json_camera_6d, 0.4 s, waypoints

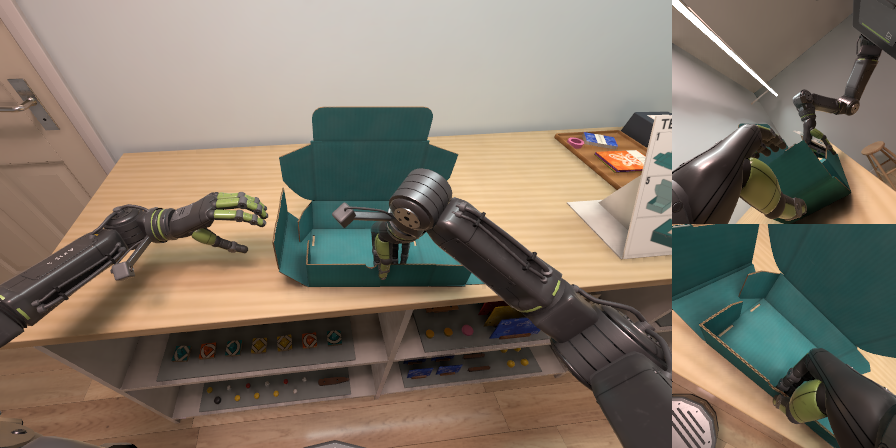R 90 90 580, 1 88 48, -10 -48 87, 0, tips 16 38 124, 21 51 126, 4 51 126, -11 48 120, -27 48 109. L -164 20 562, 85 33 42, -53 62 58, 77, tips 15 -1 124, 21 -92 125, 5 -96 125, -13 -96 122, -28 -95 107. Base. Head 12 46. Camera 1382, 0 -70 -72
{"right": {"position": [0.090, 0.090, 0.580], "rotation": [-0.995, 0.060, -0.081, -0.100, -0.475, 0.874], "gripper": 0.000, "thumb": [0.016, 0.038, 0.124], "index": [0.021, 0.051, 0.126], "middle": [0.004, 0.051, 0.126], "ring": [-0.011, 0.048, 0.120], "little": [-0.027, 0.048, 0.109]}, "left": {"position": [-0.164, 0.020, 0.562], "rotation": [0.062, 0.713, -0.698, -0.531, 0.616, 0.582], "gripper": 0.077, "thumb": [0.015, -0.001, 0.124], "index": [0.021, -0.092, 0.125], "middle": [0.005, -0.096, 0.125], "ring": [-0.013, -0.096, 0.122], "little": [-0.028, -0.095, 0.107]}, "base": [0.000, 0.000, 0.000], "head": [0.201, 0.801]}

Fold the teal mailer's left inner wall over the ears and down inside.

{"right": {"position": [0.090, 0.094, 0.582], "rotation": [-0.995, 0.062, -0.080, -0.100, -0.465, 0.879], "gripper": 0.000, "thumb": [0.018, 0.070, 0.108], "index": [0.019, 0.029, 0.115], "middle": [0.004, 0.047, 0.124], "ring": [-0.011, 0.045, 0.119], "little": [-0.027, 0.048, 0.109]}, "left": {"position": [-0.164, 0.031, 0.574], "rotation": [0.046, 0.719, -0.693, -0.537, 0.603, 0.590], "gripper": 0.069, "thumb": [0.015, -0.008, 0.124], "index": [0.021, -0.087, 0.125], "middle": [0.004, -0.092, 0.125], "ring": [-0.012, -0.090, 0.122], "little": [-0.027, -0.092, 0.108]}, "base": [0.000, 0.000, 0.000], "head": [0.200, 0.800]}
